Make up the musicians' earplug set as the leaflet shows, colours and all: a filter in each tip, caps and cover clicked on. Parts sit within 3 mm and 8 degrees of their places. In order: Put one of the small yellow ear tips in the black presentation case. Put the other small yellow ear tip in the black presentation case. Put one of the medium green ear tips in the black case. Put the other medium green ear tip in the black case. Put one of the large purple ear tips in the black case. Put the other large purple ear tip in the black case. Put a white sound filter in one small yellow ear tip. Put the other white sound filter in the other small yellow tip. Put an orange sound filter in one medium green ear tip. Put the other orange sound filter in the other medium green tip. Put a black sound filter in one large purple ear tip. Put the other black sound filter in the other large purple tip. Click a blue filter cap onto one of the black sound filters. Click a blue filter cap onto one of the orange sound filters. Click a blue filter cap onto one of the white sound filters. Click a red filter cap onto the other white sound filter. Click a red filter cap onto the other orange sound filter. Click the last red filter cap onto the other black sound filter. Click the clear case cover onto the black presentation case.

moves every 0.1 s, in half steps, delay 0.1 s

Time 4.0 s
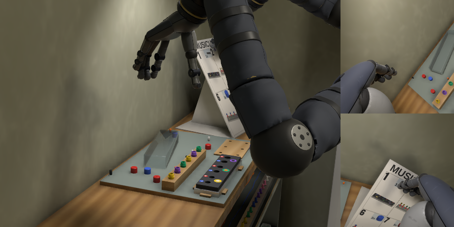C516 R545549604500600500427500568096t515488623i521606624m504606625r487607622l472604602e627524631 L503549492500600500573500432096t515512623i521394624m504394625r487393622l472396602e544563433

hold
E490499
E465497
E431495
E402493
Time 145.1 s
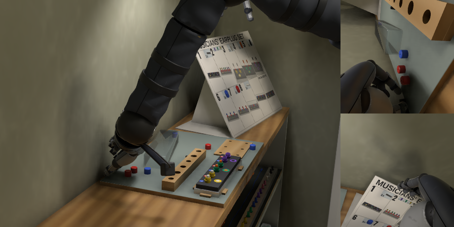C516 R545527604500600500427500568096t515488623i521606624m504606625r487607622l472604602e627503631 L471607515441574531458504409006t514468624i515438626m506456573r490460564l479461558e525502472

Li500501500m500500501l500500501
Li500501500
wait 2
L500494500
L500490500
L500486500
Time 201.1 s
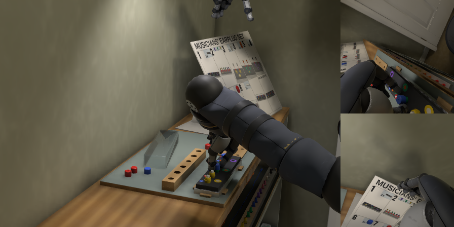C516 R545527604500600500427500568096t515488623i521606624m504606625r487607622l472604602e627503631 L530601511480594528428505431011t515472624i515435626m507456571r490459562l479461556e573578431

Lm499500502r500500502l500500502
Lr500500502
L500498500m500500501
L500494500r500501501
L500490500r500501501
L500488500
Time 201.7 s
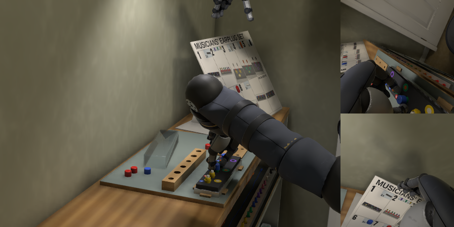C516 R545527604500600500427500568096t515488623i521606624m504606625r487607622l472604602e627503631 L530600511480594528428505431011t515472624i515435626m506457574r490459565l479461559e572578431

L500486500
L500484500
L500486500
L498488500
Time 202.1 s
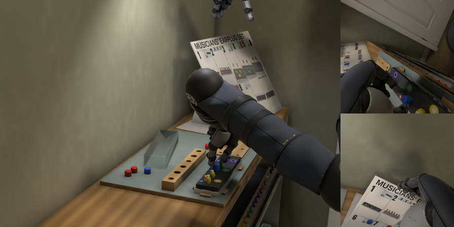C516 R545527604500600500427500568096t515488623i521606624m504606625r487607622l472604602e627503631 L530597511480594528428505431011t515472624i515434626m506457574r490460566l479461559e571577431

L494490502500496500500
L488494502500488498500
L484496504500482496500e500508506
L482498506500478494500
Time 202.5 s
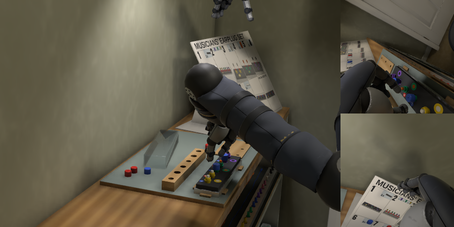C516 R545527604500600500427500568096t515488623i521606624m504606625r487607622l472604602e627503631 L528595511479594527431505428011t515472624i515434626m506457574r490460566l479461559e570576431

L480500506500476494500
L478500504500476494500
L478500504500476494500
L480500506500476494500
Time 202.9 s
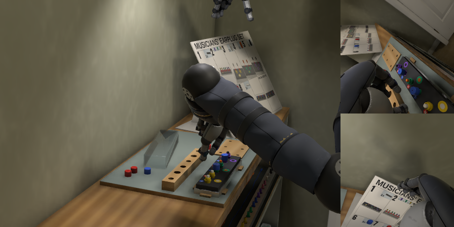C516 R545527604500600500427500568096t515488623i521606624m504606625r487607622l472604602e627503631 L524595512479595523445508417011t515472624i515434626m506457574r490460566l479461559e570578433

L478500506500474494500
L476500506500474494500
L476500506500474494500
L476500506500474494500
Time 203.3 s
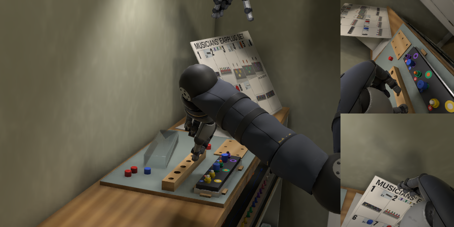C516 R545527604500600500427500568096t515488623i521606624m504606625r487607622l472604602e627503631 L519595514480596519462510408011t515472624i515434626m506457574r490460566l479461559e569578433

L474498507500474494500
L474498505500472494500
L474500505500472494500
L474500507500472494500
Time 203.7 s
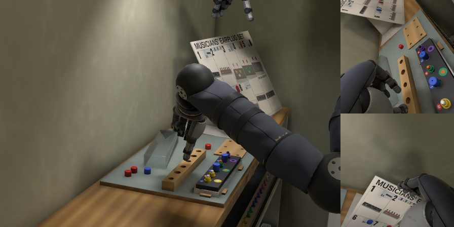C516 R545527604500600500427500568096t515488623i521606624m504606625r487607622l472604602e627503631 L513595515482597515483511402011t515472624i515434626m506457574r490460566l479461559e568578434

L476498506500472494500
L474498507500472494500
L474498507500474492500
L476500506500474492500
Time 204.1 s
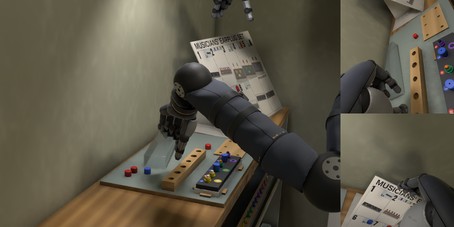C516 R545527604500600500427500568096t515488623i521606624m504606625r487607622l472604602e627503631 L507595516484598511505512401011t515472624i515434626m506457574r490460566l479461559e566578436

L476500504500472494500
L476500504500472494500
L476498506500474494500
L476498506500476494500
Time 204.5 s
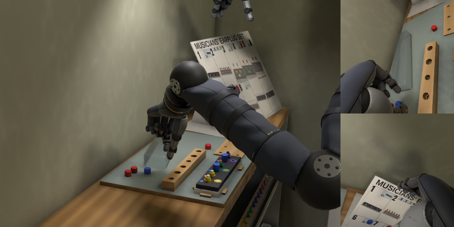C516 R545527604500600500427500568096t515488623i521606624m504606625r487607622l472604602e627503631 L502595517488599508526511404011t515472624i515434626m506457574r490460566l479461559e563578438

L476500504500476494500
L476500504500474496500
L478500504500476496500e490510520
L480500504500478494500e493522532
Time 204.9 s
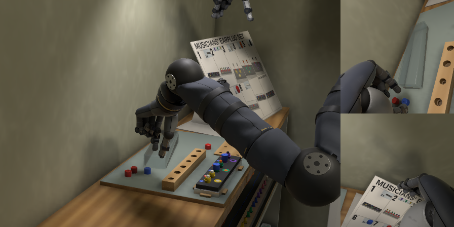C516 R545527604500600500427500568096t515488623i521606624m504606625r487607622l472604602e627503631 L496595518492599506545509411011t515472624i515434626m506457574r490460566l479461559e560578440

L482502504500478494500e493526536
L482502504500478496500e497530542
L486504502498482496500e503538550
L492508502498486496500e505532544
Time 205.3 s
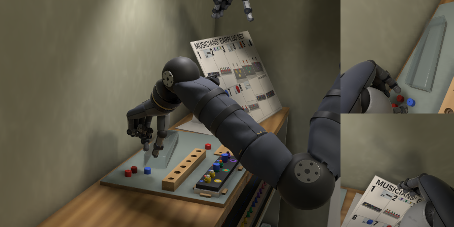C516 R545527604500600500427500568096t515488623i521606624m504606625r487607622l472604602e627503631 L492595519495600505560507420011t515472624i515434626m506457574r490460566l479461559e559584448

L496510502500492498500e509524530
L498512500e510520522
L500514500e512518518
L502514500e510516518
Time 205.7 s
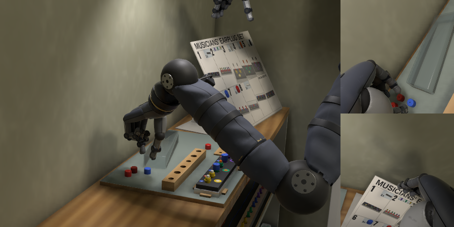C516 R545527604500600500427500568096t515488623i521606624m504606625r487607622l472604602e627503631 L491598519497600504565505424011t515471624i515434626m506457574r490460566l479461559e561590456

L500512500e510514518
L500510500e508512518
L500506500e506510514
L500502500
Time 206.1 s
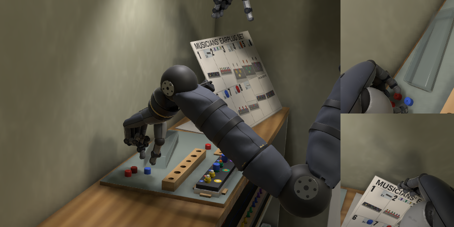C516 R545527604500600500427500568096t515488623i521606624m504606625r487607622l472604602e627503631 L491601519497600504565505424011t515471624i515434626m506457574r490460566l479461559e563593460

hold
hold
L500502502
L500506502
L500510502
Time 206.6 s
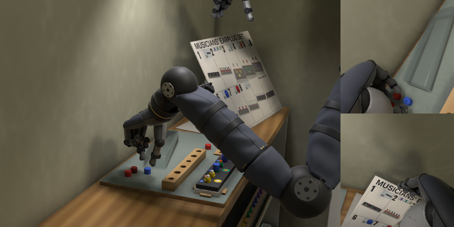C516 R545527604500600500427500568096t515488623i521606624m504606625r487607622l472604602e627503631 L491601519497600504565505424011t515471624i515434626m506457574r490460566l479461559e563594460

L502510500
L502510500
L500510500
L500512500
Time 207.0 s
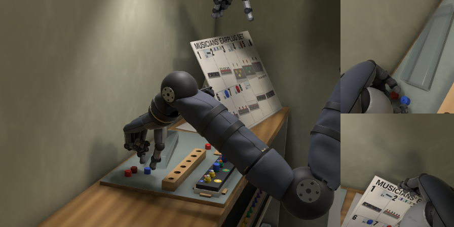C516 R545527604500600500427500568096t515488623i521606624m504606625r487607622l472604602e627503631 L491604519497600504565505424011t515471624i515434626m506457574r490460566l479461559e564595461

L500512500
L500510500
L500508500
L502508500
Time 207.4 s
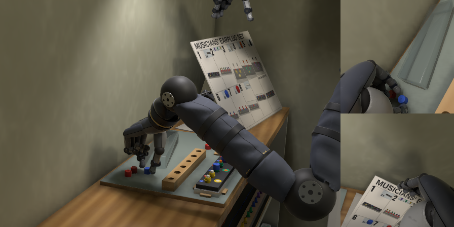C516 R545527604500600500427500568096t515488623i521606624m504606625r487607622l472604602e627503631 L491606519497600504565505424011t515471624i515434626m506457574r490460566l479461559e565595461

hold
L500500500
hold
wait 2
L498498498t500497501i500505500
